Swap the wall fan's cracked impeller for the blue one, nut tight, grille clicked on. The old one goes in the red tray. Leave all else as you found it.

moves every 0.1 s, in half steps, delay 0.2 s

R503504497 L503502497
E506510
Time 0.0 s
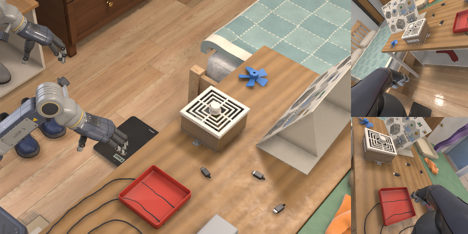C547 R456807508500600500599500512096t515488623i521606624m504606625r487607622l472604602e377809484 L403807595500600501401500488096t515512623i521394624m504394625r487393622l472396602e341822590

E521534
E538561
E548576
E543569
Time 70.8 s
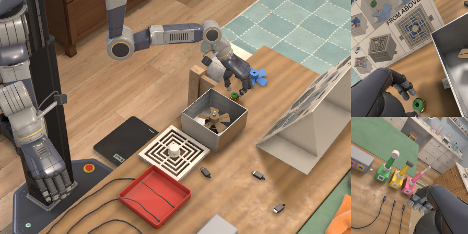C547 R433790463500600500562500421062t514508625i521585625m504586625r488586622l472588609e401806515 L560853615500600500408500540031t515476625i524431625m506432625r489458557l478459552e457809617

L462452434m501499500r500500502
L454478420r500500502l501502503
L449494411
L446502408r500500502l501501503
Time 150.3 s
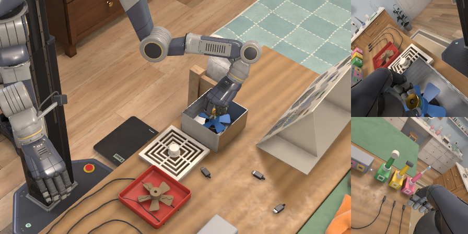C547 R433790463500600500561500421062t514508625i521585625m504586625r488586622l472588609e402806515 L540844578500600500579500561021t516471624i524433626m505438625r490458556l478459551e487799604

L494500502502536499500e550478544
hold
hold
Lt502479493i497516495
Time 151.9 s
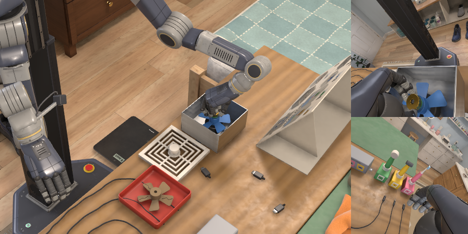C547 R433790463500600500561500421062t514508625i521585625m504586625r488586622l472588609e402806515 L540844578500600499600500501019t511470623i524434626m506438624r490458556l478459551e501790612

Lt501501500i499498500m501500500
Lt501502500i499496500m500499499
L497490503502484499500t502503500i499496500m500498499e514490525
L496466499502456499500t503506500i500493500m500494499r500501502l500501501e510498547
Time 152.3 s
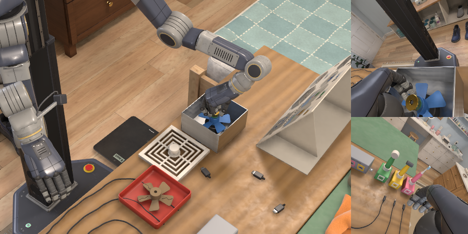C547 R433790463500600500562500421062t514508625i521585625m504586625r488586622l472588609e402806515 L540844578500600500600500500024t510473624i523433626m506436625r490458556l478459551e501790612

L486454487499430498500t504515500i500487500m501484500r500501504e489516553
L466464470499416498500t503516500i501487499m501481500l501502505
L449478454500408500500t502511500m500488500r500501506l501501504
L440492445498406501500m500496500
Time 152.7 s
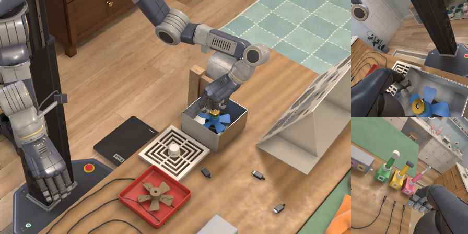C547 R434789464500600500562500421062t514508625i521585625m504586625r488586622l472588609e402806515 L538838577501600500593499537047t514484624i523421626m506423625r490459559l478460552e500793618

L438500443498408501500i500499500r500501505l500500502
L436502444500408500500r500500502
L438502445500408500500r500500502l500500502
L438502445500408500500
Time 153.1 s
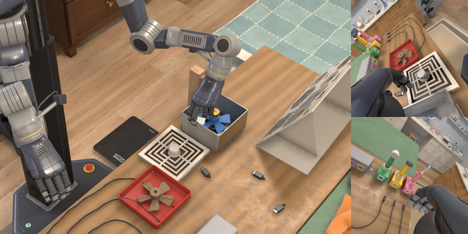C547 R433790463500600500561500421062t514508625i521585625m504586625r488586622l472588609e401806515 L525836565500600500546500589061t515491624i523415625m506416625r490460565l478461557e479805621

L441506448500408500500l501500502
L450514456500410500500
L460522464501414502500
L471528473501416502500
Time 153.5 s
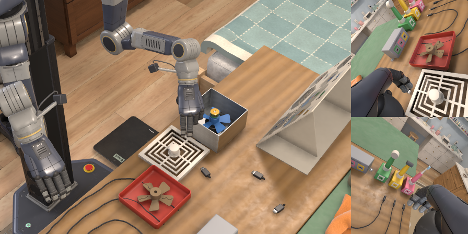C547 R433790463500600500561500421062t514508625i521585625m504586625r488586622l472588609e402806515 L513836554500600500478500598061t515491624i523415625m506416625r490460566l479461559e455810624

L480534481502418499500
L485540486502418499500
L491544490500422500500
L496528493500448500500
